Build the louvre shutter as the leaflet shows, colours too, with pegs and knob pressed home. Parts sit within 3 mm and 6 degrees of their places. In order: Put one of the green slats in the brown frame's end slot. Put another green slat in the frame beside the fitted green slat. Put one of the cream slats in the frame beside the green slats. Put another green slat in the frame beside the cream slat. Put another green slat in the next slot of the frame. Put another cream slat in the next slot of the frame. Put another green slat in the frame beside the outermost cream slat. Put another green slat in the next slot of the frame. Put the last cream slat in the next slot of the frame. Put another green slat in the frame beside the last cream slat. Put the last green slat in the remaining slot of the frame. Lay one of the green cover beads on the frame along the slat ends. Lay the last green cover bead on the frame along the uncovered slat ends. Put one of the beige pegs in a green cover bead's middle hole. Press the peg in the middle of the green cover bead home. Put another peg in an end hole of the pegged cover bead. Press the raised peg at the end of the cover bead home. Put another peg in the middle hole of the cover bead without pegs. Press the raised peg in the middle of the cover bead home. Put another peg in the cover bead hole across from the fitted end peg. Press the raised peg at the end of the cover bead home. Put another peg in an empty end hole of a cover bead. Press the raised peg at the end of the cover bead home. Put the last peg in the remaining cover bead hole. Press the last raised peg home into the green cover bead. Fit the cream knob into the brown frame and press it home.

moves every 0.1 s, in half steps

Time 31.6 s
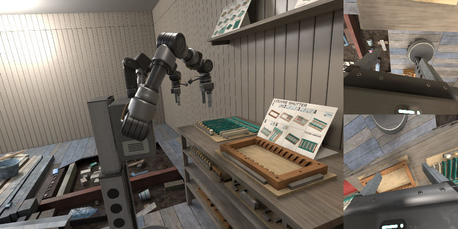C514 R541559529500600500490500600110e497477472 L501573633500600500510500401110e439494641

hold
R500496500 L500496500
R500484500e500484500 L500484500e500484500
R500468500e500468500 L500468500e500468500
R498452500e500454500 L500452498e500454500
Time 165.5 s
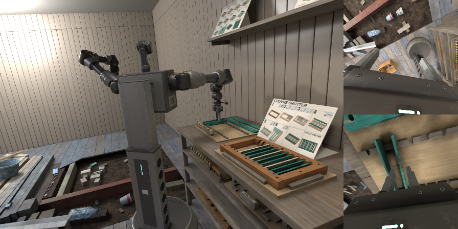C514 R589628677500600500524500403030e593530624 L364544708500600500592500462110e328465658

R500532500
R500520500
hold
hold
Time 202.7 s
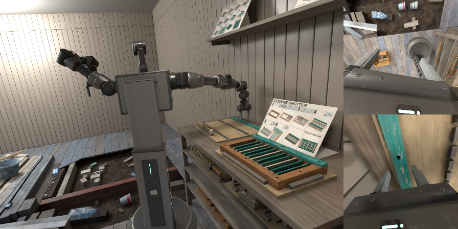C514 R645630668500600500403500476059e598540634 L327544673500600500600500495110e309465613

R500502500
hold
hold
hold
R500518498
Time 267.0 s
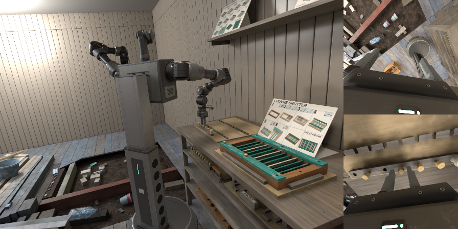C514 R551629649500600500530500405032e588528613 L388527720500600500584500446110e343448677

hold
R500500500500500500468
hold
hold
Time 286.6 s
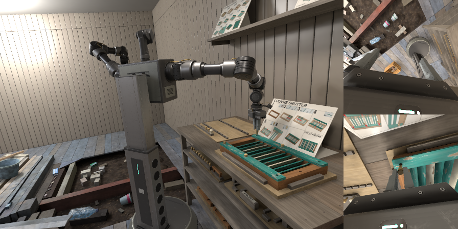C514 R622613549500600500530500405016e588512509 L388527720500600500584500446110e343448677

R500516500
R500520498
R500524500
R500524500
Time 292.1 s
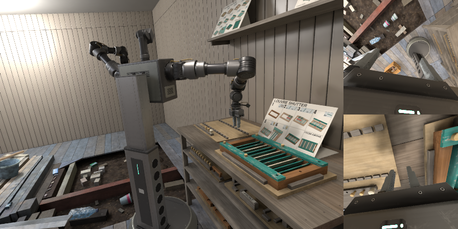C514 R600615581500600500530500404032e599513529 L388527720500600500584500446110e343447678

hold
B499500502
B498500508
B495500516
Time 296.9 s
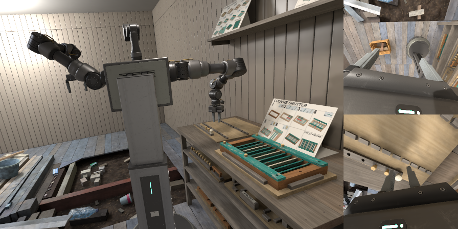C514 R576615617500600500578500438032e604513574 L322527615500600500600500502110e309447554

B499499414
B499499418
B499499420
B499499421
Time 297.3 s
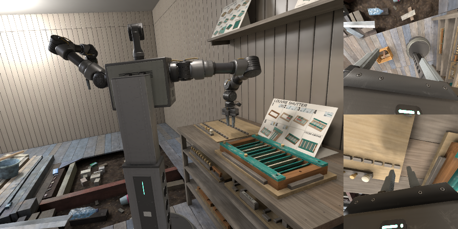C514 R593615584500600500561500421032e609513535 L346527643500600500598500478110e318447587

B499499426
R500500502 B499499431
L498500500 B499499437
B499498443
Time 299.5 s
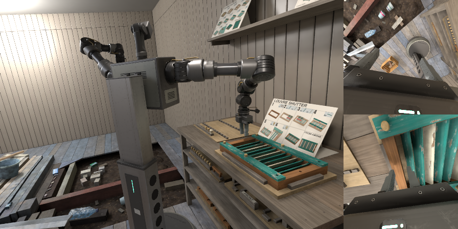C514 R597615542500600500528500404032e603514491 L391527672500600500583500445110e345447630

R456498618
R452498616e511502628
R448500613500498500500
R445498611
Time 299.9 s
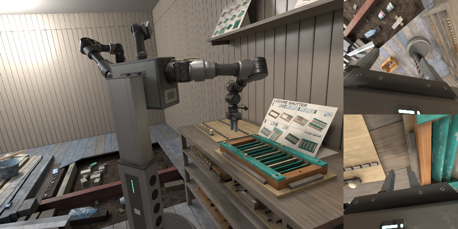C514 R587615565500600500529500404032e606515515 L391527672500600500583500445110e345447629

R441500611
R443500611
R445500611
R446498613
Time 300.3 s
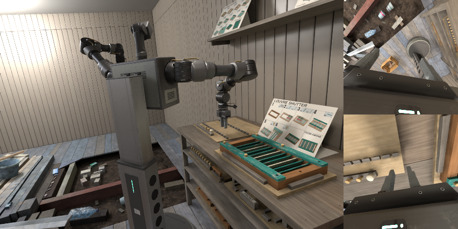C514 R578615583500600500529500404032e602517539 L391527672500600500583500444110e345447629

R447500611e456502614
R448500613
R450498616
R450498616500498500500
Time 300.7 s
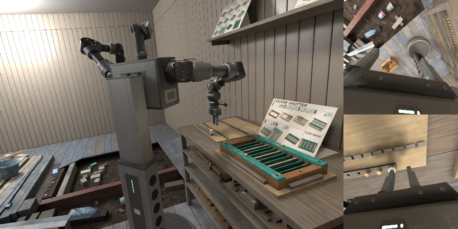C514 R566615608500600500529500404032e592518561 L391527672500600500583500444110e345447629

R450500614
R451504610
R455510604
R466522581
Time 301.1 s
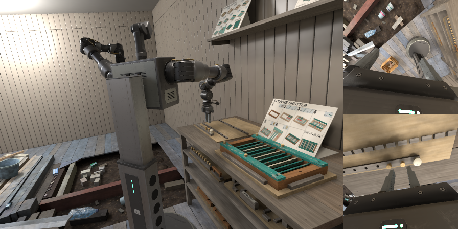C514 R557616629500600499530499405032e577520579 L391527672500600500583500444110e345447629

R476532558
R489534529
R497528512
R502516500
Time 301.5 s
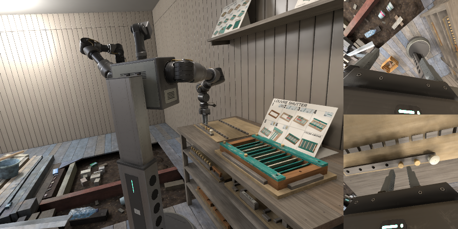C514 R553622637500600499530499405032e569525586 L391527672500600500583500444110e345447629

R500508498
R500504500
R500502500
hold
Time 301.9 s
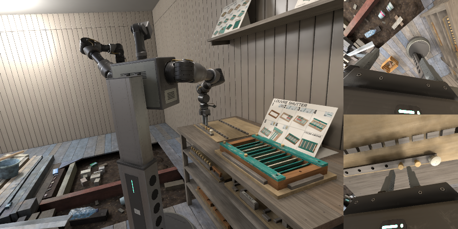C514 R553623637500600500530500405032e569525586 L391527672500600500583500444110e345447629

hold
hold
hold
R500516500
R502530500
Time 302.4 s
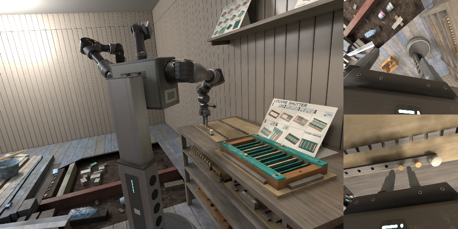C514 R553625637500600500530500405032e568526586 L391527672500600500583500444110e345447629

R502536500
R504526500
R500516500
hold
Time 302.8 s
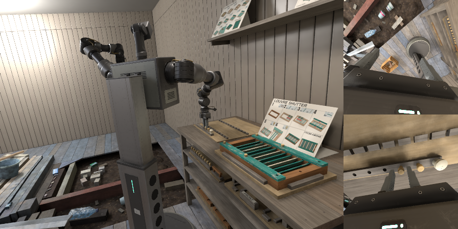C514 R554629637500600500530500405032e567530586 L391527672500600500583500444110e345447629

R500500500
R500500500500500500468
hold
R500500500
hold
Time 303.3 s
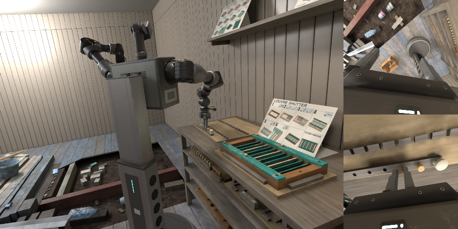C514 R554629637500600500530500405016e566530586 L391527672500600500583500444110e345447629

hold
hold
R500496500
R500476500
R500450498e516460498
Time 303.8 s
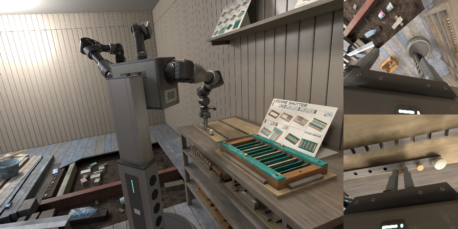C514 R554627638500600500530500405016e567529586 L391527672500600500583500444110e345447629

R503418494
R504402484
R508412461
R513440433
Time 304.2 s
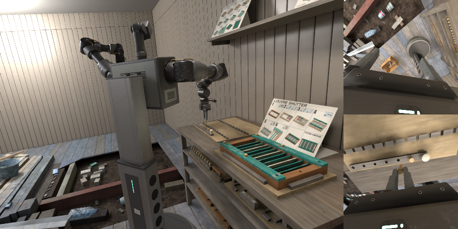C514 R555610633500600500530500405016e574517583 L391527672500600500583500444110e345447630

R522472404
R525490386
R528500376
R528500376
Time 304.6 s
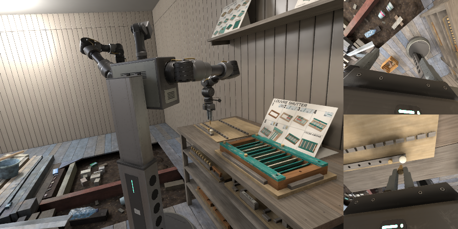C514 R559608615500600500530500405016e588515567 L391527672500600500583500444110e345447630

R532502377e560496400
R538500379e555494395
R544500384e549492390
R552500385e544496382
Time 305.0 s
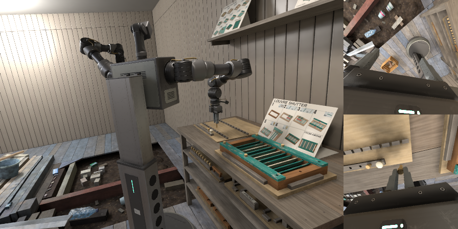C514 R567608589500600500530500405016e599514547 L391527672500600500583500445110e345447630

R560502387e536494379
R565500392e528490376
R567500396
R568500398
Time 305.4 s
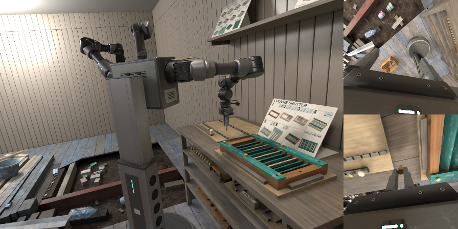C514 R580608568500600500530500405016e605513523 L391527672500600500583500444110e345447630

R567500396
R561500392
R554500385
R544500382
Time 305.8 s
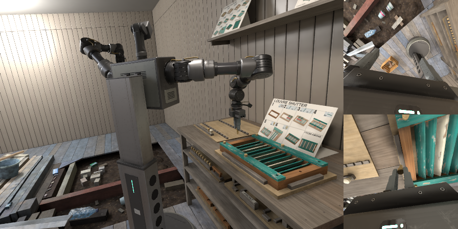C514 R592608547500600500530500405016e605512497 L391527672500600500583500444110e345447630

R536500379
R526500380
R518500377
R512500377
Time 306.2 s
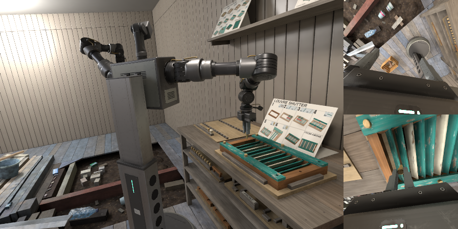C514 R597608523500600500530500405016e597511472 L391527672500600500583500444110e345447630

R506500376
R500500375e423500390
R497500373
R494500375
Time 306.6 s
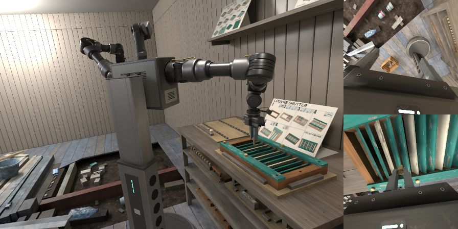C514 R597608499500600500530500405016e583511450 L391527672500600500583500444110e345448629

R495500373
R494498375e409492423
R492498379e410494433
R490500376e409490441
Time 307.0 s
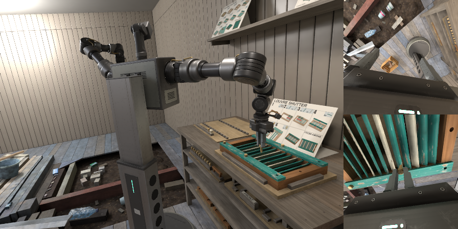C514 R596608475500600500530500405016e566509435 L391527672500600500583500445110e345448629

R486500374e415488449
R484500376e420486456
R482498376e425486464
R482500380e435482471
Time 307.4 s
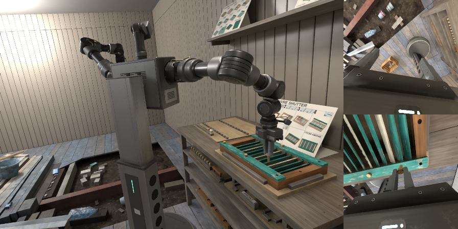C514 R593608451500600500530500405016e550507426 L391527672500600500583500444110e345447630

R485504392e448490479
R487506412
R491510445
R497512472
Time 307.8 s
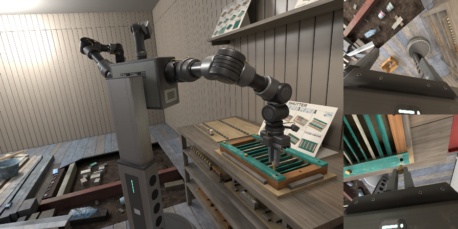C514 R591609436500600500530500405016e542505423 L391527671500600500583500444110e345447630

R501512490
R500508498
hold
hold
hold
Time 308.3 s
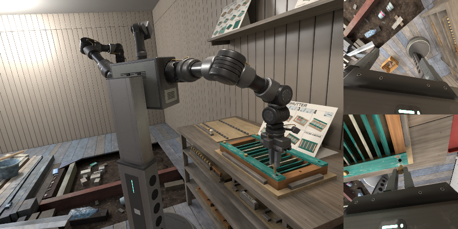C514 R591610435500600500530500405016e542506423 L391527672500600500583500444110e345447630

R512504503
R521508506
R521514506
R510516503
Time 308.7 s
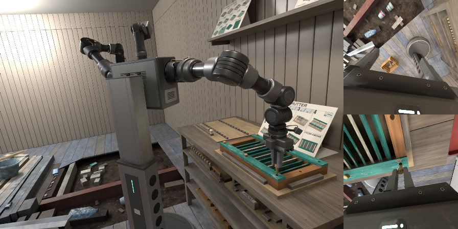C514 R594612436500600500530500405016e545507424 L391527672500600500583500444110e345447630

R504516502
R500516500
R498520500
R498524500
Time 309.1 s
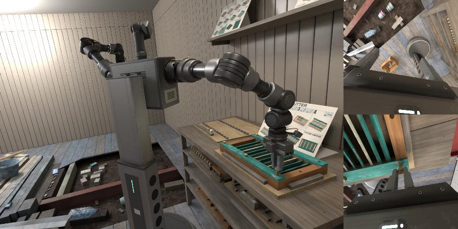C514 R594616436500600500530500405016e546509424 L391527672500600500583500444110e345447630

R500526500
R502522500e504518502
R502516500e498518500
Re500510500
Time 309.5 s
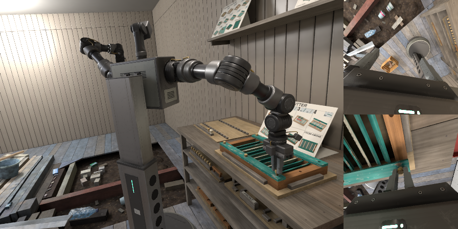C514 R594619436500600499530499405016e547512425 L391527672500600500583500444110e345447630

hold
hold
hold
R500502500
R500500500502500500510
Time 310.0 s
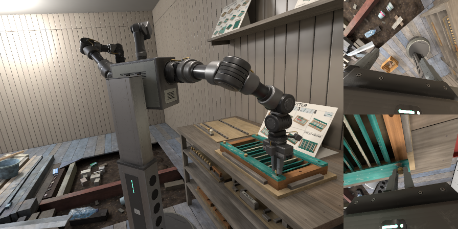C514 R594619436500600499530499405016e547512424 L391527672500600500583500444110e345447629

hold
hold
hold
R500498500
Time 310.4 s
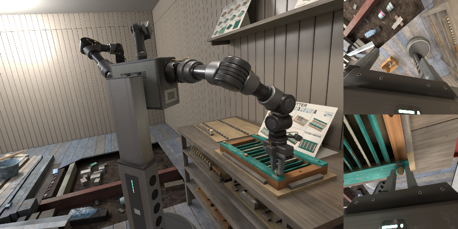C514 R594619436500600500530500405026e547512424 L391527672500600500583500444110e345447629

R500488500
R500478500
R500476500
R500480500
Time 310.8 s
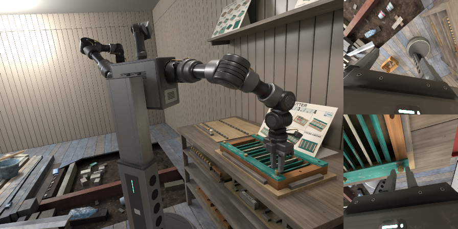C514 R594616436500600500530500405026e546510424 L391527672500600500583500445110e345447629

hold
R500496500
hold
R500500500500500500474
hold
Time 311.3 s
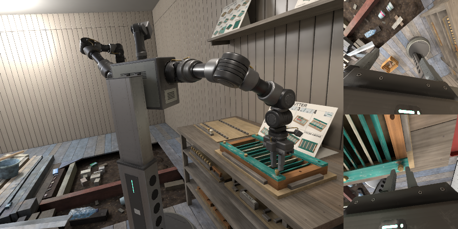C514 R594614436500600500530500405025e546509424 L391527672500600500583500444110e345447629

hold
hold
hold
hold
R500506500
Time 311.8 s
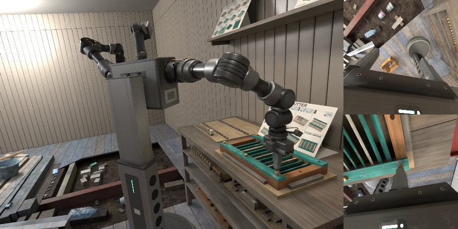C514 R594614436500600500530500405000e546509424 L391527672500600500583500444110e345447629

R500516500
R500526500
R500530500
R500528500
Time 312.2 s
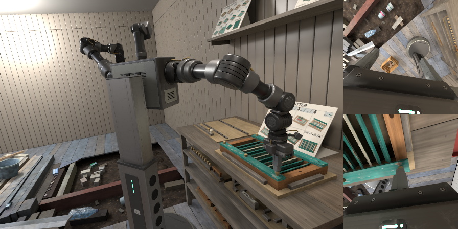C514 R594618436500600500530500404000e547511424 L391527672500600500583500444110e345447629

R500530500
R500524498500500502500
hold
hold
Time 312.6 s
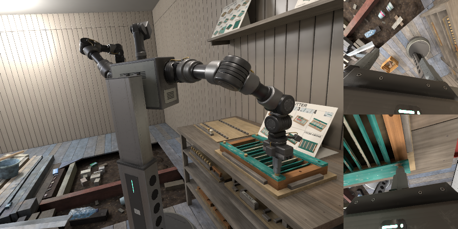C514 R594620436500600500530500404000e548512425 L390527672500600500583500444110e345447630

hold
hold
R500496500e494502497
R502476502500500502510
R503466514500500500506
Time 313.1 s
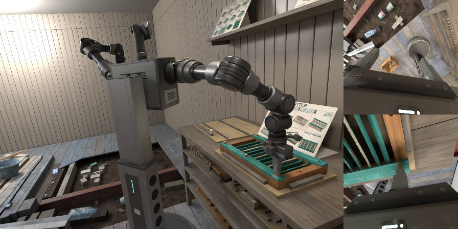C514 R594618436500600500530500404000e547512424 L391527672500600500583500444110e346448629

R501468534500500500511
R499482566
R505492595500500500509
R507502613e544518521
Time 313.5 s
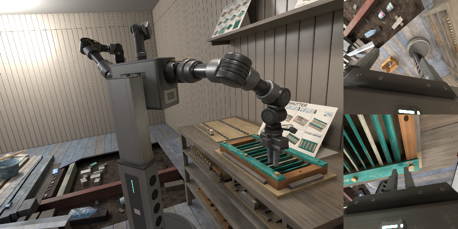C514 R594614447500600500530500404020e550510426 L391527672500600500583500445110e346448629

R510504622502500500508e556518528
R510504624e567518537
R508502625500500500504e578514546
R506500625e583512555
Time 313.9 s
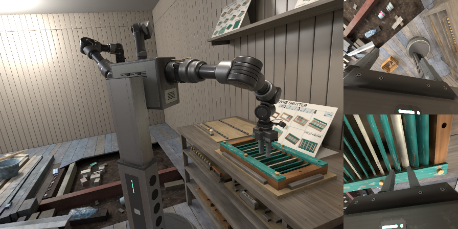C514 R596615470500600500529500404032e562513432 L391527671500600500583500444110e345447629

R505500627e588510565
R508500623e589504573
R510502622
R510502624
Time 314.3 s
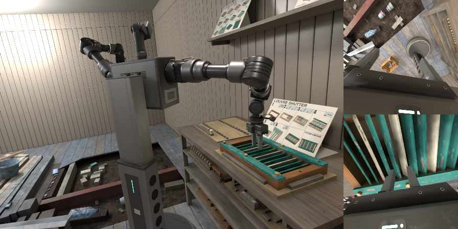C514 R597615495500600500529499404032e579514446 L391527672500600500583500444110e345447630

R506500625
R501500627
R497498626
R491498626
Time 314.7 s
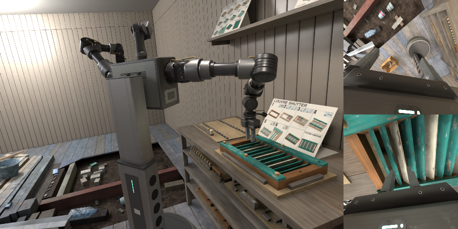C514 R598615519500600499529499404032e595512468 L391527672500600500583500444110e345447629

R484500621
R476500620
R468500617
R458498618
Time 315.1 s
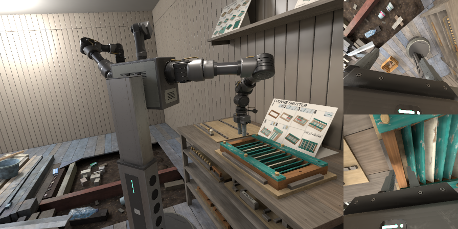C514 R594615542500600500529500404032e604512493 L391527672500600500583500444110e345447629

R448500613
R443500611e510502626
R439500606e499502631
R439498606
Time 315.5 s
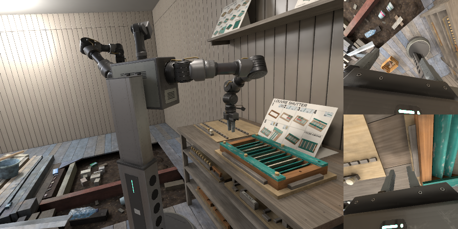C514 R583615564500600500529500404032e606513518 L391527672500600500583500444110e345447629

R441498609
R442498613
R445500611
R449500611
